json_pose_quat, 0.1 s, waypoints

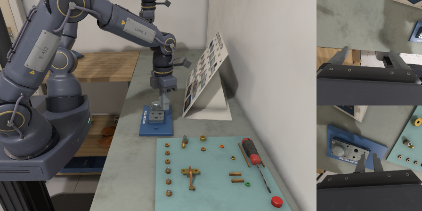R 487 4 943, 0 0 -100, 43 -90 0, 19. L 424 415 1102, 0 0 -100, 0 -100 0, 110. Base. Camera 498 -761 1350, -4 88 -47, 100 2 -4
{"right": {"position": [0.487, 0.004, 0.943], "rotation": [0.002, 0.976, 0.220, 0.000], "gripper": 0.019}, "left": {"position": [0.424, 0.415, 1.102], "rotation": [0.001, 1.000, 0.000, -0.001], "gripper": 0.110}, "base": [0.000, 0.000, 0.000]}

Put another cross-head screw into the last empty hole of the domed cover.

{"right": {"position": [0.490, -0.052, 0.942], "rotation": [0.002, 0.988, 0.155, 0.000]}, "left": {"position": [0.423, 0.416, 1.101], "rotation": [0.000, 1.000, 0.000, 0.000]}}
